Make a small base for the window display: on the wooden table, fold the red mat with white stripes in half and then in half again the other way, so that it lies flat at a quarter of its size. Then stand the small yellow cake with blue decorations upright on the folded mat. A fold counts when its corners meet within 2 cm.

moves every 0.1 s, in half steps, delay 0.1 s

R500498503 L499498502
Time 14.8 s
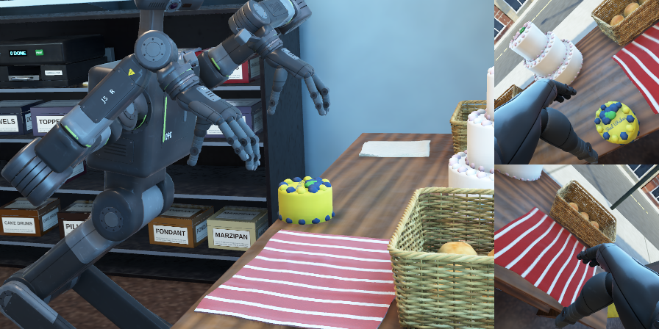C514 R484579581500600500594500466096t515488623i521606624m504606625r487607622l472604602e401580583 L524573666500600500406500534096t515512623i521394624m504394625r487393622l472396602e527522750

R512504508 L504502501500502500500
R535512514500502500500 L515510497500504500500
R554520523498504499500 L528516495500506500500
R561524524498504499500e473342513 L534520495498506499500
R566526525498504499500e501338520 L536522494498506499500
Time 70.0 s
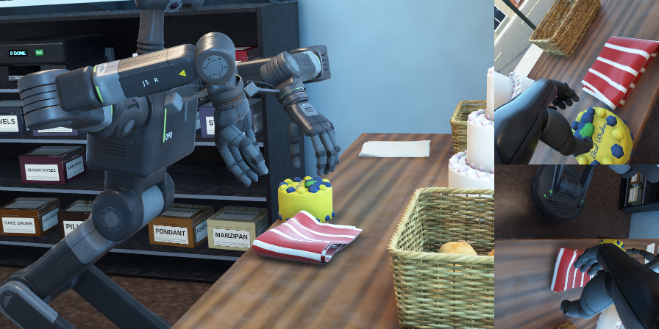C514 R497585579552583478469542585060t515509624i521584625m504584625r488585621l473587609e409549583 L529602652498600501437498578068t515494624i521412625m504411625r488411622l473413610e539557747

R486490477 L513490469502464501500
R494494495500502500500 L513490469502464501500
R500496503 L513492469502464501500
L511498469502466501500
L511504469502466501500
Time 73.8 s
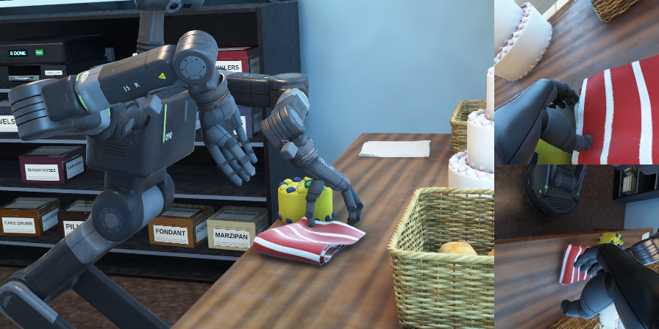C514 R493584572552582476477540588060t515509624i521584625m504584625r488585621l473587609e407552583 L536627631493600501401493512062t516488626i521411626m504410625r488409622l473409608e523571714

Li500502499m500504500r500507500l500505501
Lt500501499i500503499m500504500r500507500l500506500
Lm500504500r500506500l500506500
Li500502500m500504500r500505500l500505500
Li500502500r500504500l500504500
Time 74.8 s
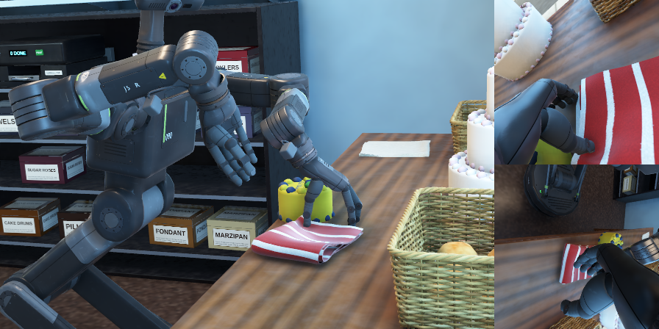C514 R493584572552582476477540588060t515509624i521584625m504584625r488585621l473587609e407552583 L536627631493600501401493512078t515499625i521405627m504407627r487408623l472408608e523571714

L495498503t500510497i500496499r500493499l500495497
L493498502t500503499m500498500l500498499
L492498503t500499500
L492498503t500498501
L495498503500500497500
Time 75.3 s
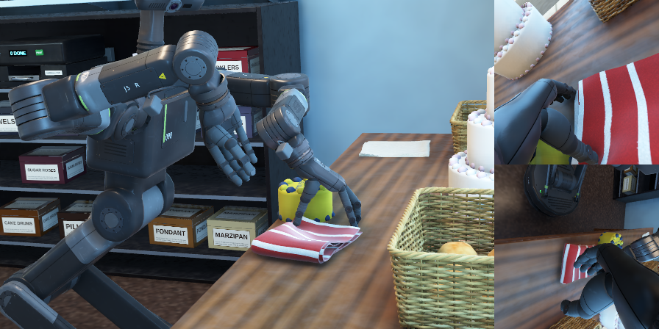C514 R493584572552582476477540588060t515509624i521584625m504584625r488585621l473587609e407552583 L534628632493600500401493512096t515513623i521394624m504393625r487393621l472397603e523571714

L495490503l500499500
L496474502
L497460503l499499499
L499454504
L499456504
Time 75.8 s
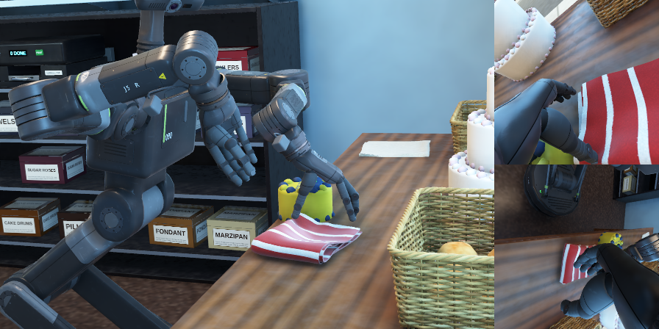C514 R493584572552582476477540588060t515509624i521584625m504584625r488585621l473587609e407552583 L533622632494600500401494512096t515512623i521394624m504393625r487393621l472396602e523568714

L499466502l501501501
L499478502
L499490502
Ll500499500
hold
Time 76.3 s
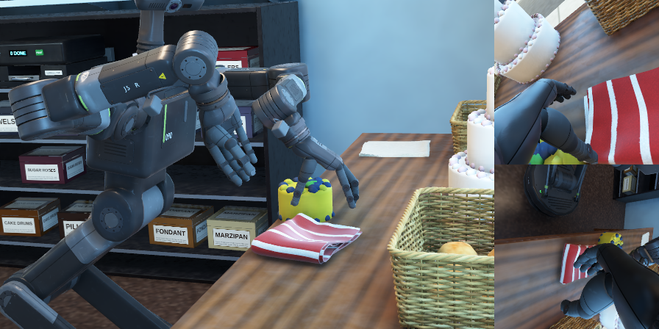C514 R493584572552582476477540588060t515509624i521584625m504584625r488585621l473587609e407552583 L534616632494600501401494512096t515512623i521394624m504393625r487393621l472397603e523564714

L499496504
hold
hold
L499498502
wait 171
L505498497502508504500
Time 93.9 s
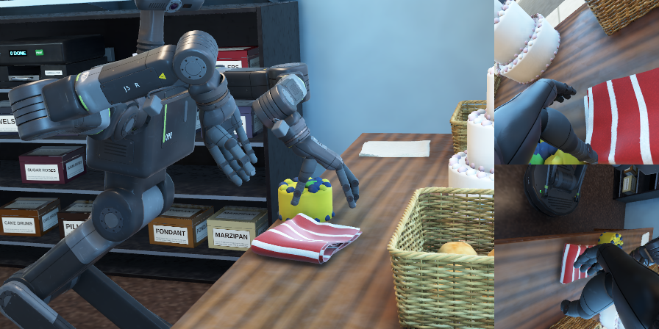C514 R493584572552582476477540588060t515509624i521584625m504584625r488585621l473587609e407552583 L534616632494600501401494512096t515512623i521394624m504393625r487393621l473397603e523564714

L512498492502516507500
L520496486502526510500
L524496481502532513500
L525498480504534514500
L523504480504534514500
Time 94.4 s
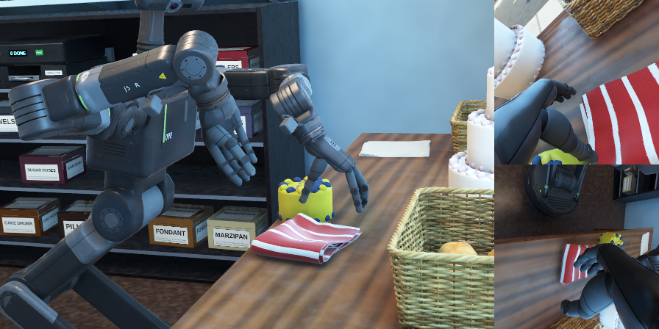C514 R493584572552582476477540588060t515509624i521584625m504584625r488585621l473587609e407552583 L537616629488599504405487529096t515512623i521394624m504393625r487393621l473397603e523565714

L517512483504528511500
L512522489502520507500
L504526495500510503500
L500528503
L495522506
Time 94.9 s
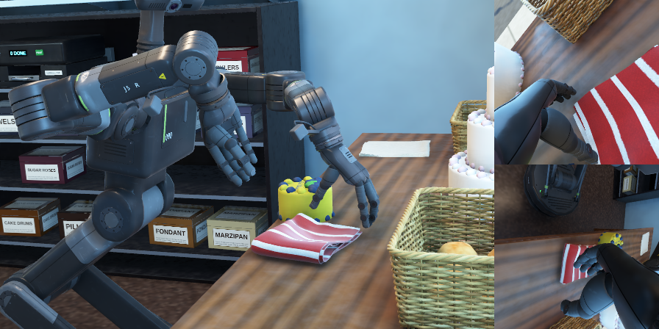C514 R493584572552582476477540588060t515509624i521584625m504584625r488585621l473587609e407552583 L541621624480597511415477548096t515512623i521394624m504393625r487393621l473397603e521568711

L492514509
L491506511
L490500512
L488498511
L488496511
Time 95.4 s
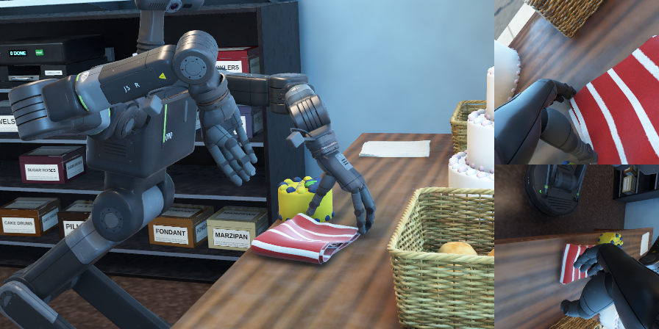C514 R493584572552582476477540588060t515509624i521584625m504584625r488585621l473587609e407552583 L539624626481598511415478548096t515512623i521394624m504393625r487393621l473397603e523570713

hold
hold
hold
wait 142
L493496505
L489498509
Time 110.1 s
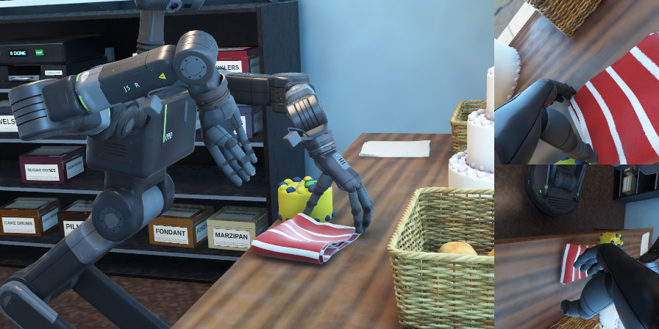C514 R493584572552582476477540588060t515509624i521584625m504584625r488585621l473587609e407552583 L538624627481598511415478548096t515512623i521394624m504393625r487393621l473397603e523570714

L492498509
hold
L504496501
L508494499
L511488499
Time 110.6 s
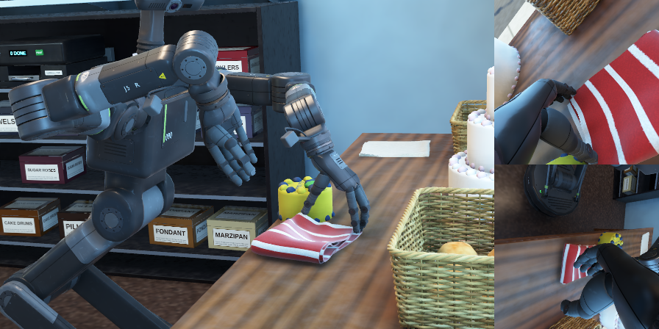C514 R493584572552582476477540588060t515509624i521584625m504584625r488585621l473587609e407552583 L537624628481598511415478548096t515512623i521394624m504393625r487393621l473397603e524570715

L511480499
L510464506
L505450515
L500448521500500500500
L496460523e510488513
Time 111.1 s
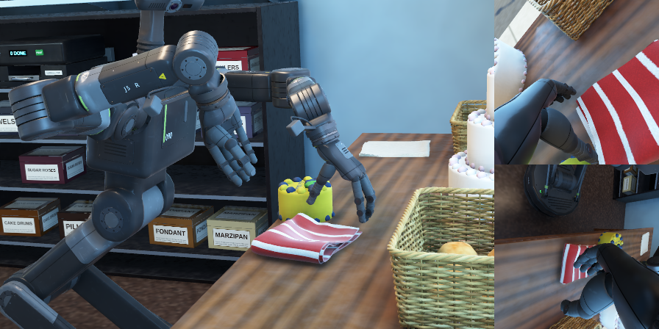C514 R493584572552582476477540588060t515509624i521584625m504584625r488585621l473587609e407552583 L540617628481598511415478548096t515512623i521394624m504393625r487393621l473397603e525566715

L494474516
hold
hold
hold
hold
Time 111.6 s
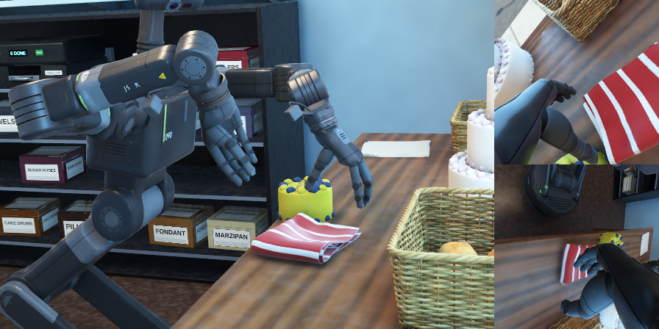C514 R493584572552582476477540588060t515509624i521584625m504584625r488585621l473587609e407551583 L540612631480597511415478548096t515512623i521394624m504393625r487393621l473397603e526564718

hold
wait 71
L497502503498496499500t500491502i500508502m500505500r500505500l500504502
L497504503500492497500t500485502i500514502m500510500r500511500l500508504
L496508505500486494500t500485501i500514501m500512500r500512500l500510505
L495512503501482493500t500491500i500509500m500512500r500512500l499505502
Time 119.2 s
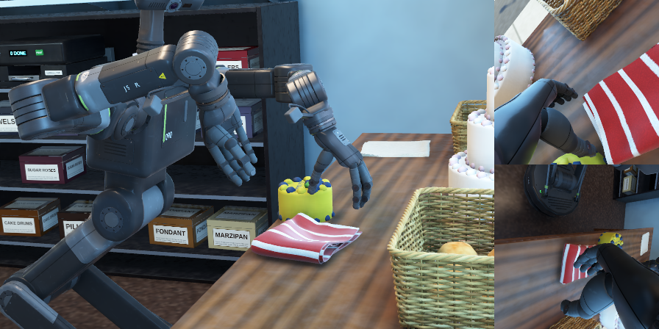C514 R493584572552582476477540588060t515509624i521584625m504584625r488585621l473587609e407551583 L539613631481598510413479544082t515501625i521406626m504401625r487402621l473405607e526565718

L492516503501480493500t500497500i500499500m500502500r500506500
L495516503501478490500t501481499i500509500m500506500r500504500l500501500
L493516502501478490500t500499500i500502500m500503500
L493516502501478490500t500489499i500505500m500506500
L495514503499480492500t499509500i500497499m500501500l501502501
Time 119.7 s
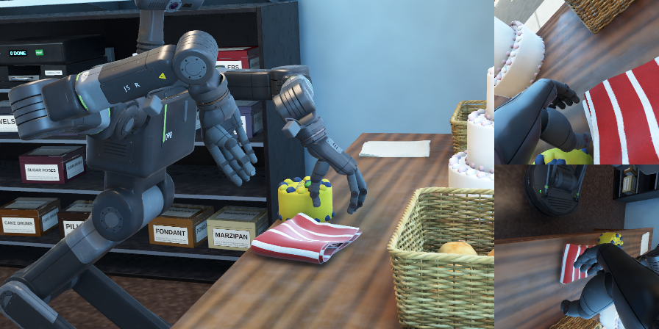C514 R493584572552582476477540588060t515509624i521584625m504584625r488585621l473587609e407551583 L538618631487599508405486526060t515488625i521414626m504411625r487411621l472409608e524565715

L495512503499482492500
L496508505500486494500t500508500l500501500
L497506503500492497500l499499500
hold
L497498503500498500500l500499500
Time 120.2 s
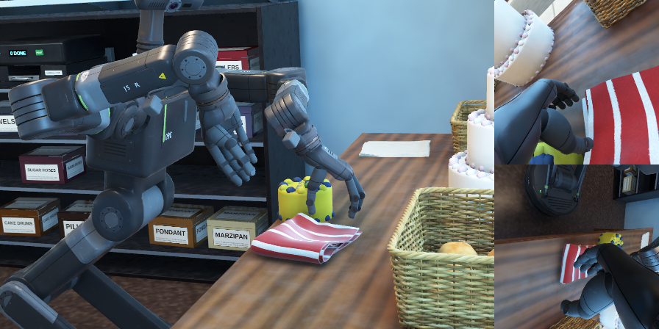C514 R493584572552582476477540588060t515509624i521584625m504584625r488585621l473587609e407551583 L538621631491599506401491514067t515494625i521412625m504412625r487411621l472410609e522567712

hold
L497498503500500500500
L499500502
L500510503
L500520503
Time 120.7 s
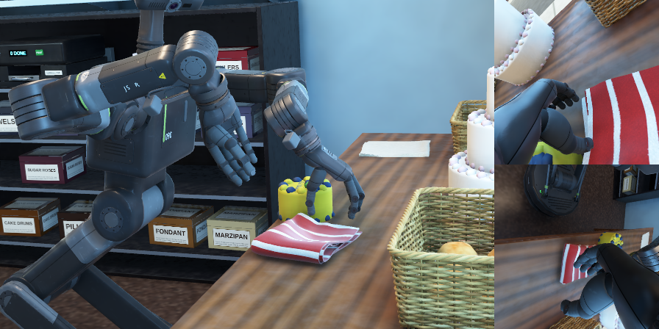C514 R493584572552582476477540588060t515509624i521584625m504584625r488585621l473587609e407551583 L537622631491599506401491514067t515494625i521412625m504412625r487411621l472409609e522567712

L499522504
L499516504
L500512503
L499512502
hold
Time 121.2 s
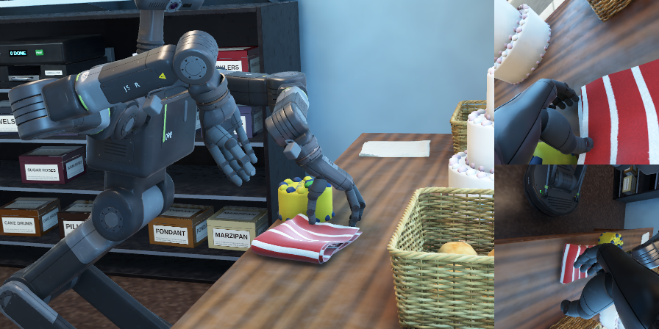C514 R493584572552582476477540588060t515509624i521584625m504584625r488585621l473587609e407551583 L538627631491599506401491514067t515494625i521412625m504412625r487411621l472409609e522569712

hold
hold
L497500503500502500500t500504500i500497501m500497500r500497500l500497499
L495500506500504500500t500511499i500490500m500491500r500492500l500493497
L495500506500506497500t501518498i501483499m500486500r500487500l500489495
L495500506500506497500t501521496i501483497m500486500l500489495
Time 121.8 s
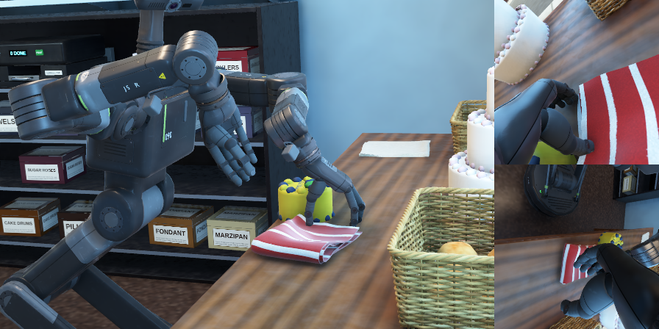C514 R493584572552582476477540588060t515509624i521584625m504584625r488585621l473587609e407551583 L537628632492599506402491516081t515501624i521405626m504406626r487405622l473405607e522570712

L495498506498506499500t501516495i501490497r500492500
L495498506500504500500t500506498i500499500m500494500r500495500l499496498
L495498506500504500500t499497501i499500500m500496499
L493496505500504500500t499494502
L496482505t500495502i500501500
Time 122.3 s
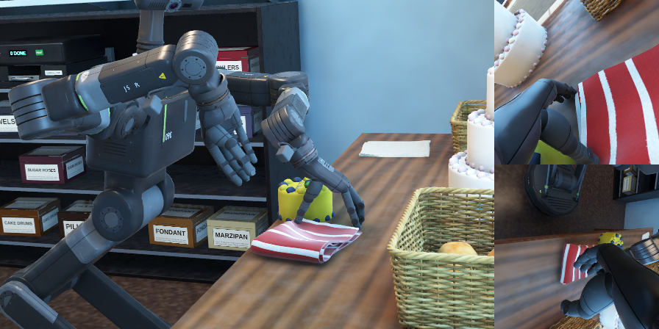C514 R493584572552582476477540588060t515509624i521584625m504584625r488585621l473587609e407551583 L536628633493600507402492520096t515516621i521394624m504392625r487394622l472396602e523570714

L497466503m500501500
L499454502
L500450503
L506454505
L512462508
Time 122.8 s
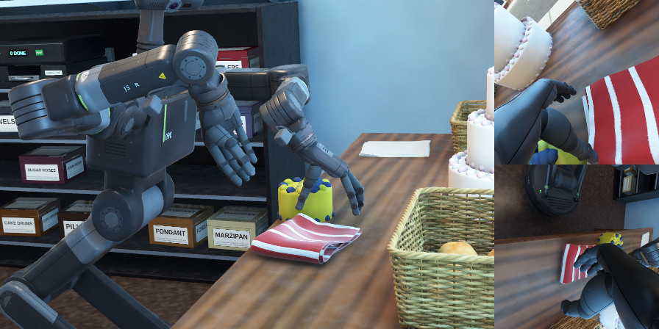C514 R493584572552582476477540588060t515509624i521584625m504584625r488585621l473587609e407551583 L536618633493600506402492521096t515513623i521395624m504393625r487394622l472395602e524565714

L509478508
L503490505
hold
hold
L503500497500506500500t500495501i500506501m500506500r500505500l500503502
L506502490500514503500
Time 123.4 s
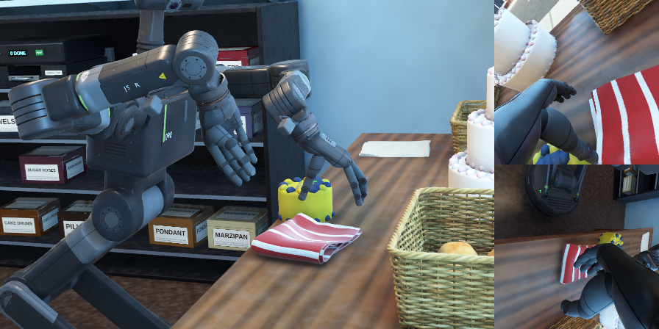C514 R493584572552582476477540588060t515509624i521584625m504584625r488585621l473587609e407551583 L538615633493600507402492521096t515513623i521395624m504393625r487394622l472395602e524563715

L513506482502520507500t499494501i500504501m500506500r500505500l501504502
L515506476502526510500t500493502i500503501m500501501
L515506473501528511500t500498500i500501500m500502500
L514506475501526511500m500501500
L510504482501520508500i500499500
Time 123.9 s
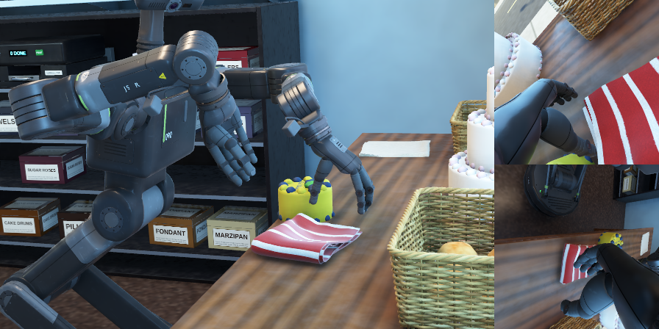C514 R493584572552582476477540588060t515509624i521584625m504584625r488585621l473587609e407551583 L541617628488599510409485538088t515504625i521402626m504399625r487400622l472400605e523564713

L506502490499514504500
L504500495499506502500
L502498501500502500500
hold
hold
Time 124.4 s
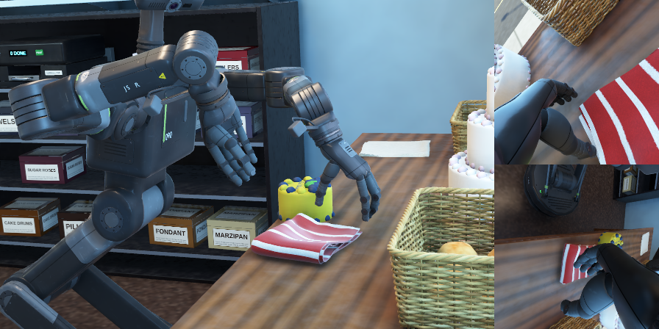C514 R493584572552582476477540588060t515509624i521584625m504584625r488585621l473587609e407551583 L543618625485598512414481548089t515505624i521401626m504400625r487400622l472400605e521566711

L497510503
L497524503
L497532503
L496530505
L493518508
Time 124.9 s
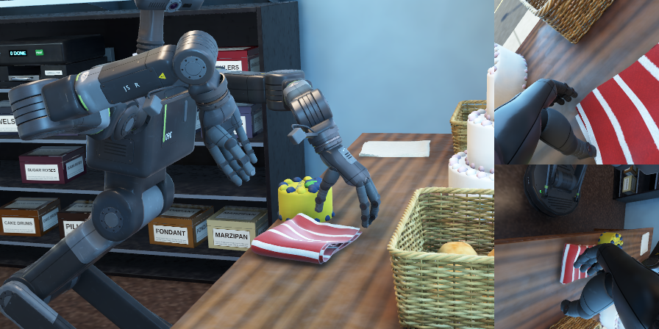C514 R493584572552582476477540588060t515509624i521584625m504584625r488585621l473587609e407551583 L542622625485598512414481548089t515505624i521401626m504400625r487400622l472400605e521568711

L489506509
L485502511
L484500510
L485500508498500499500e505510507
L488502508497500495500
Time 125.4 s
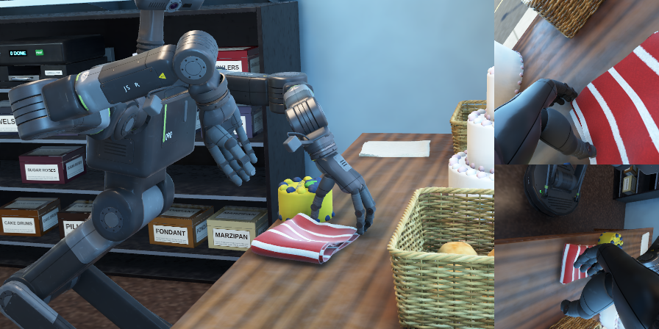C514 R493584572552582476477540588060t515509624i521584625m504584625r488585621l473587609e407551583 L540625626485598512414481548089t515505624i521401626m504400625r487400622l472400605e522569713

L492506506495500490500
L495506506493500486500
L496508505492500488500
L496508505494500489500
hold
